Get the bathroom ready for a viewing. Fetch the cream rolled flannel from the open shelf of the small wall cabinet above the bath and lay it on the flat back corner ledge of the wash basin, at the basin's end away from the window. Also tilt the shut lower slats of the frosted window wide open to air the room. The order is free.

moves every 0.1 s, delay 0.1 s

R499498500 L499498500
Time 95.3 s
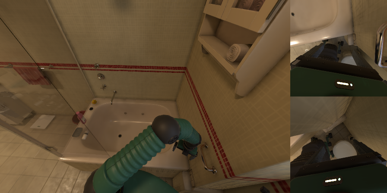C545 R623707242500600500588500452110e594567233 L566707309500600500588500452110e516581291 E529545

E491499
L498499499 E469495
R498499499 L498499499 E438490
E406485
E379481
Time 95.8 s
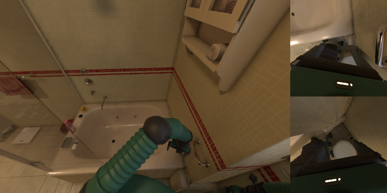C543 R619708262500600500594500467110e592567248 L552708319500600500594500467110e505581293 E519543

E363478
E358478
E367479
R499498499 E387482
E417487
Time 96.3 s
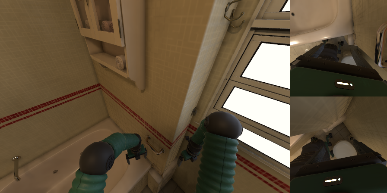C537 R567711332500600500592500538110e556570303 L478710329500600500592500538110e461584279 E478536

E452492
hold
hold
hold
hold
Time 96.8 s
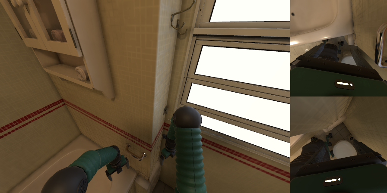C535 R541711344500600500582500558110e537570314 L456711321500600500582500558110e450585269 E465534

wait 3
R500493499e500496501 L500494499e500496501
R500486499e500489501 L500486499e500489501
R500479498e500482501 L500479498e500482500
R500474498e500477498 L500474498e500478499
R500472498e500476497 L500472498e500477499
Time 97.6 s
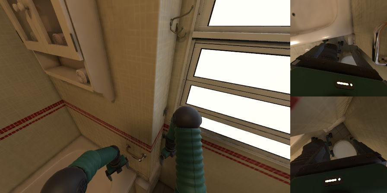C535 R541711344500600500581500558110e537569313 L456711321500600500582500558110e450583268 E465534

R499475498e500479500 L500475498e500479500
R499477499e500480501 L499478498e500480501
R500478499e500480502 L499478499e500481501
R500477499e500480501 L500478499e500480501
R500478499e500481502 L500478499e500481501
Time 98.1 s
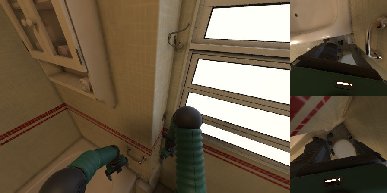C535 R541709344500600500582500558110e537569312 L456709321500600500582500558110e450584268 E465534

R500480498e500482503 L500480498e500482502
R500485498e500485506 L500485498e500485504
Re500492505 L500492499e501493503
R499497499
hold
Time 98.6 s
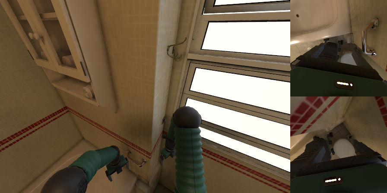C535 R541712344500600500581500558110e537571314 L456711321500600500582500558110e450585269 E465534

hold
hold
R515503496505503500481 L490486500504503500500
R532509494510506500460 L479474504508506500494
R544510492514508500467 L472463506510508500500
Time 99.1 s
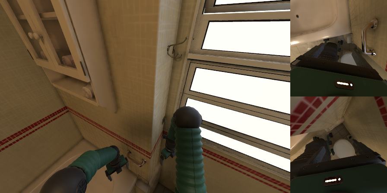C535 R544712344500600502582499557100e539570313 L455709321500600502583499556110e450583267 E465534

R550508494516509500463 L469457507511509501492
R553506497518510500500 L467454507512509501500
R554504498518510500476 L469454506513509501497
R554499498518510499500 L471455508513510500500
R552494496518510499486 L474456510513510500497
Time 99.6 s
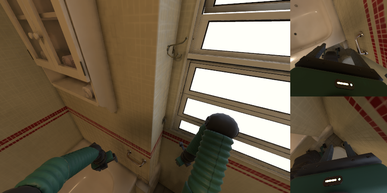C535 R569717342503596529590485540035e570575307 L438688326501597523591490541098e439569252 E465534

R550487494518510500500 L475454511513510500500
R549481492518510500492 L477451511513510501500
R548476491518510500500 L478449511513510501500
R547471490518510500495e521501448 L479449511514510500496
R545467489518510499500e508495459 L482448511514510500500
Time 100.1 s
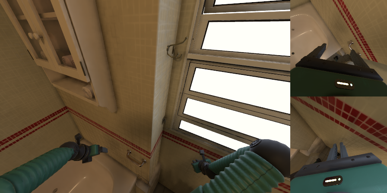C535 R596711340512582556596475516013e593579282 L426663333506589545597484520095e430561236 E465534

R541463488518510499494e499491471 L484447511514511500500
R536460486517510500500e493488480 L487448513514511500500
R533457485517510500500e490486488 L488447514514510500500
R531454486518510500500e488487496 L493446514513510499500
R531452487518510499500e487488502 L497444514514511499497
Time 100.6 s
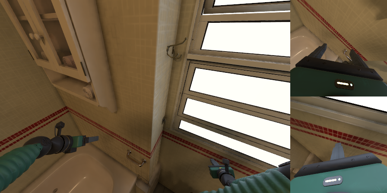C535 R617692334525561575596474490000e592574268 L418636340515576564599483497091e423559224 E465534

R530450488518510499500e486488505 L500445514514511500507
R529447488518510499500e485488507 L501447514514511500500
R527445487518510499500e484488508 L502447515514510499500
R525444487518510499500e483488507 L502446515514510499500
R525444487518510499500e485489501 L504446514513510500500
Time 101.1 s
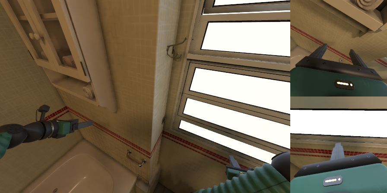C535 R633665327540536585592481465000e583566270 L418607348528559576596488474088e417561220 E465534

R527444487518510499500e487490501 L508445514513510500500
R529443487518510499500e487490499 L508445513513510499500
R528444489517510499500 L508447512513510499500
R523452490515509499500 L505455510511508500500
R516464491512507499500 L504465508509506500500
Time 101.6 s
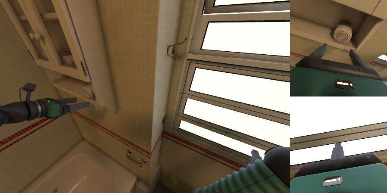C535 R647637321555509583584494445000e575561269 L421579355542541581589496455088e411567226 E465534

R509479494507504500500 L502481505505504499500
L501493501
hold
hold
hold
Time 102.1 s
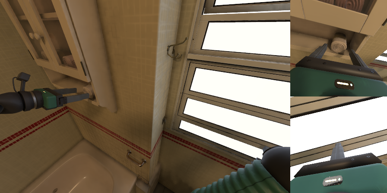C535 R651627319560500580580500440000e573559268 L422570358547535581587500450088e410569230 E465534

hold
R500498497 L500498497
R500497496 L500497496
hold
hold
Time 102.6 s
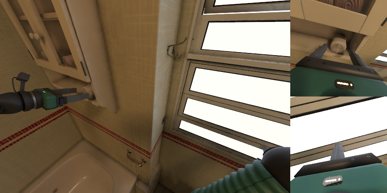C535 R651627318560500580580500440000e573559268 L422570357547535581587500450088e410569230 E465534

R499498498 L499498497
hold
R500499501 L500499500
R505502509 L502502506
R510504517 L505505513501499500500
R511504521 L511507522
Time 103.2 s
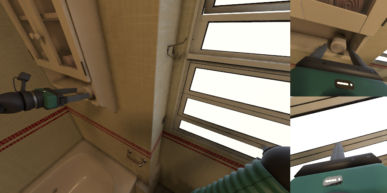C535 R652627320560500580580500440000e574559269 L422570359547535581587500450088e411570232 E465534

R511503521 L515507527
R511502518 L516506528
R510501516 L513505525
R512499519 L510505519
R514497522 L509504514500499500460
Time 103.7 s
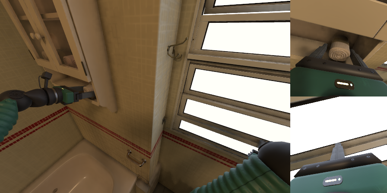C535 R658630331560500580580500440000e578563274 L429574372547534582587500450088e414575244 E465534

R514494523 L507501509500500500460
R513492522 L504499505500500500460
R511490519 L503500502500500500462
R509490516
R507490514
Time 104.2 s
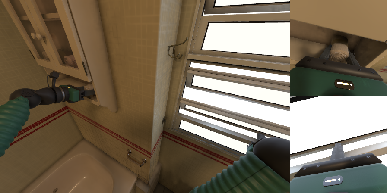C535 R663627340560501580580500440000e579564278 L431575376547534582587500450045e416577249 E465534

R505491511
R504494508
L501500501500500500496
hold
hold
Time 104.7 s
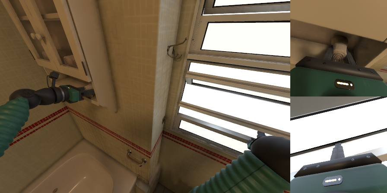C535 R665625343560501580580500440000e577563279 L431575376547534582587500451037e416577249 E465534

L502499502
hold
hold
hold
hold
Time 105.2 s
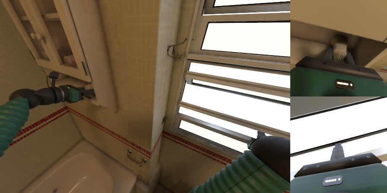C535 R665625343560501580580500440000e577563278 L431575376547534582587500450036e416577249 E465534

hold
hold
hold
hold
hold
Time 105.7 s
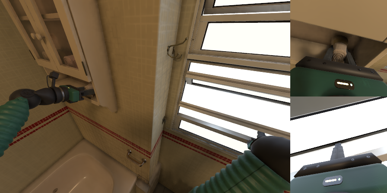C535 R665625343560501580580500440000e577563279 L431575376547534582587500450036e416577249 E465534

hold
hold
R495498495 L495495491
R488499483 L489489479
R482500470 L481488466
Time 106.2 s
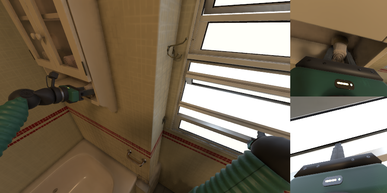C535 R663625342560500580580500440000e576563277 L430575375547534582587500450036e415576246 E465534

R479498462 L476490455500500500500
R478498457 L474493448e487487456
R479501458500500500514 L476500448498499500500e490488456
R483511464497500503508 L483515453494497500500
R488523472494501506516e499499489 L490530459490495501500
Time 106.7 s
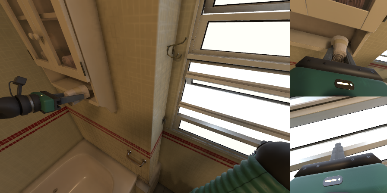C535 R653626324561501579579500439000e572559270 L419572353545535582588500452035e409568224 E465534

R494534483491501509500 L497543465487493501500
R497541492488502511512 L503551469486492501500
R497544495487502512500 L506552471485491501500
R495544496487502512510 L507551471484491501500
R494544496487502512500 L506550470484491501500
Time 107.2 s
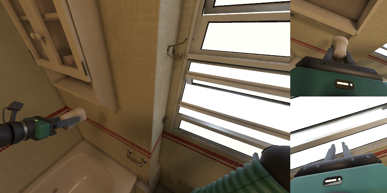C535 R649644316561524576578502437026e573559269 L417595335533552579594492466035e417559207 E465534

R493544496487503512510 L504549470485491500500
R491544497488503512500 L503549469485491500500
R489545498488502512509 L503551468485491501500
R485544497487502512500 L504551467484491501500
R482544497487503512510 L505550467484491501500
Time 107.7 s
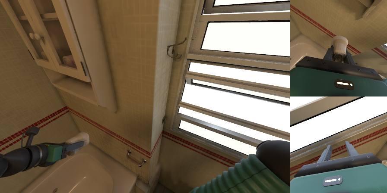C535 R645669315555552565574504433055e576562274 L419622320520572566598486486035e432553203 E465534

R478543496487503512500e506506512 L504549467485491501500
R475542495487502512510 L504549466485491501500
R472541494487502512500 L504550466485490501500
R470541493487502512510 L505550467485490501500
R467541492487502512500 L506550467485491501500
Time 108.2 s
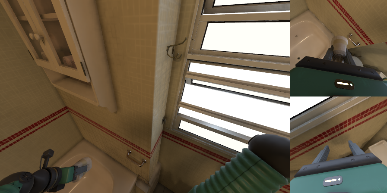C535 R633693313544576548571504429076e579566282 L422650302509588547599486507035e443550209 E465534

R465540491488502511509 L506550466485491501500
R464539489488502511500 L505548467485491501500
R464538487488503512510 L503546468485490501500
R464537487488503512500 L502546468485490501500
R465535489488502511505 L502546467486491501500
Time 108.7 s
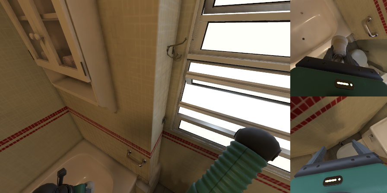C535 R616715308527592527567502426105e583575294 L425677286502597523596492527035e434553218 E465534

R471528492490501509500 L502540471488492501500
R478520493492501507500 L502530478490494501500
R488510495 L501516487494496501500
R496502497499500502500
hold
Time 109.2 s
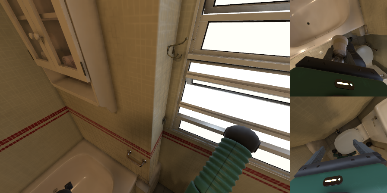C535 R602729304514598511565500424110e585584303 L426696273499600503592500540035e429560232 E465534

R501497498500500500500 L501498497
hold
L499499499
hold
R499499499
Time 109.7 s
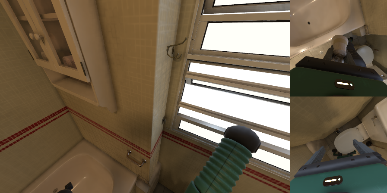C535 R602729304514598511565500424110e585584303 L426696273499600503592500540035e429560232 E465534

hold
L500499499
hold
hold
hold
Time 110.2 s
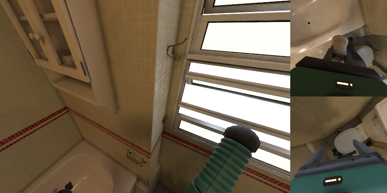C535 R602729304514598511565500424110e585584303 L426696273499600503592500540035e429560233 E465534

E505502
E521505
E546510
E574516
E601522
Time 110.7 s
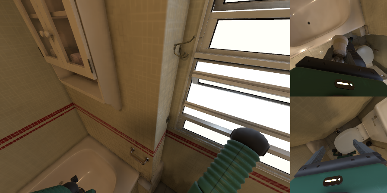C536 R608728296514598510558500419110e591584296 L430696279499600503595500533035e429559238 E469535

E625527
E644531
E658534
E666536
E667537
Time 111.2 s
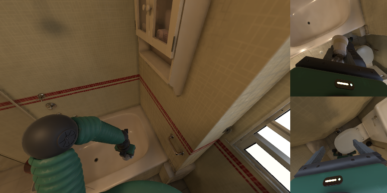C544 R627725214518598499494500400110e614580225 L478692313501600503594500466035e452556281 E508544

E661535
E649533
E632529
E609524
E582518
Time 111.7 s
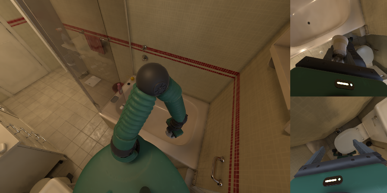C555 R572721124510598486420500440110e572577142 L550688302503600501535500406035e509552301 E558555

E552511
hold
hold
hold
hold
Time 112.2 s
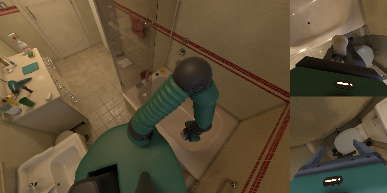C559 R537720109506598483406500466110e542575125 L569687285503600500506500400035e530551296 E575558

hold
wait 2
B500501503
B500504510
B499509519
B498513529
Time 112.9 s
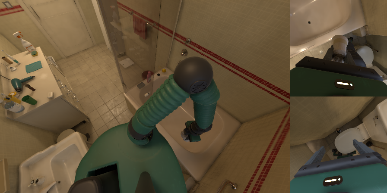C558 R537720109506598484406500466110e541575126 L569687285503600500505500400035e530551297 E575558

B498517539
B497521547
B496525555
B496527562
L498498501 B495529567
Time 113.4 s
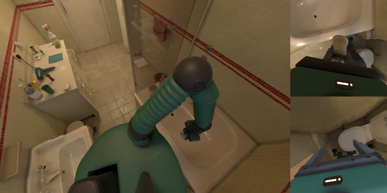C558 R536720110506598483406500466110e539575124 L569687286503600500505500400035e531551296 E575558

B495531572
B495533576
B494534578
B494535579
B494535579
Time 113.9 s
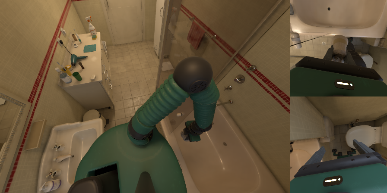C559 R536720109506598483406500466110e539575123 L569687285503600500505500400035e532551294 E575558

B494534577
B494532574
B495531571
B496529566
B496526559
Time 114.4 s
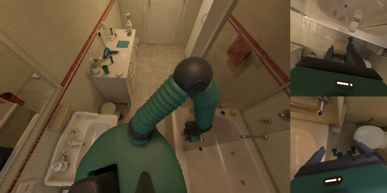C559 R537720108506598483406500466110e540575122 L569687284503600500506500400035e532551293 E575558

B496522551
B497519543
B498515535
B499511526
B499507516
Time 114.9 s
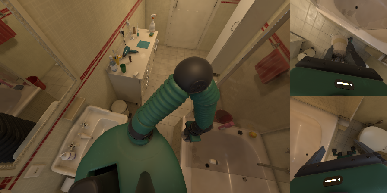C559 R537720108506598483406500466110e542575123 L570687284504600500505499400035e531551294 E575558

hold
hold
hold
L497502510501494500500 B500500500
L494507525500488499500
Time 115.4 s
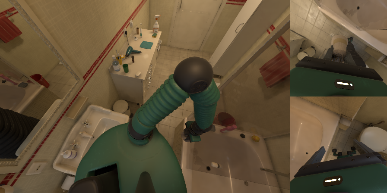C559 R537720108506598483406500466110e542575125 L569687285504600500506500400035e530551296 E575558

L492510539500484499500
L490511547500482499500
L489511548501481499500
L487511545501481499500
L485511542502481499500
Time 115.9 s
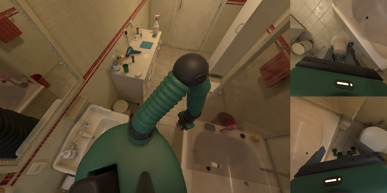C559 R537720108506598483406500466110e542575125 L565693305504600502537500407035e531553303 E575558

L483511541502481499500
L480511540502481499500
L477511540502481499500
L474512538502481498500
L473512536502481498500
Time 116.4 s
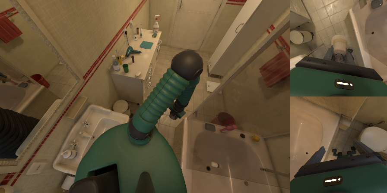C559 R537720108506598483406500466110e542575125 L555700327505600506567501426035e532557312 E575558

L472511535502481499500
L471511534503481499500
L468513533503481499500
L464513531503481499500
L462512528504481499500
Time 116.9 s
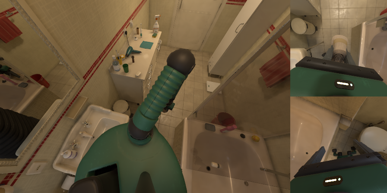C559 R537720108506598483406500466110e542575125 L540708344504599511589501454035e531563322 E575558

L461511524504481500500
L458511522504481500500
L455512523504481499500
L452513521505482499500e493518521
L449512519505482500500
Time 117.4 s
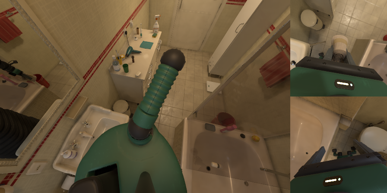C559 R537720108506598483406500466110e542575125 L518715357500598518599502487035e527570333 E575558

L447510516506481501500
L446509512506481501500
L445509508506482502500
L445508505507483502500
L444509503507483503500
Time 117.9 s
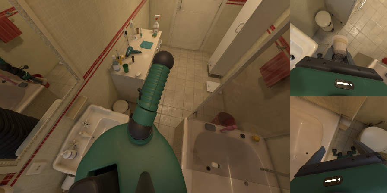C559 R537720108506598483406500466110e542575125 L490720364491596527598503522035e520580344 E575558

L442510501507483504500
L440510499507483504500
L439509496507484504500
L440509493507484505500
L443508491507485506500e482531512
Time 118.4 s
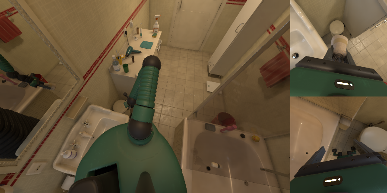C559 R537720108506598483406500466110e542575125 L459726363476591533586504551035e509593353 E575558

L443507490507485507500e481531510
L443506489507486507500e477530508
L443506487507486507500e475530506
L444507486507486507500e474530504
L444507487507486507500e474530502
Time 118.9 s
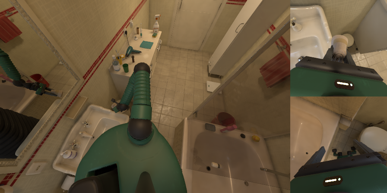C559 R537719108506598483406500466110e542575125 L428730358456583535569506572035e496608358 E575558

L444508487507487507500
L443509487507487507500
L443509487506487507500
L444508488506487507500
L446507489506487507500
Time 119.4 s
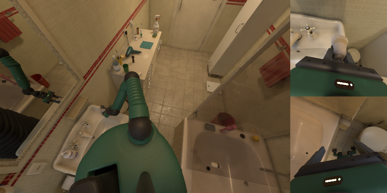C559 R537720108506598483406500466110e543576124 L398736351439572532549503587035e480624358 E575558

L455505489506488506500
L466503490505491505500
L481500494
hold
hold
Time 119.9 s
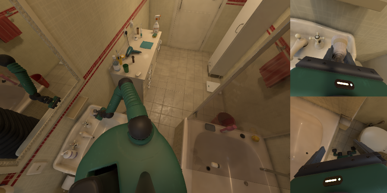C559 R537720108506598483406500466110e543576124 L380739346429564527535499594035e469634353 E575558

L502499501
hold
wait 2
L502499500
hold
hold
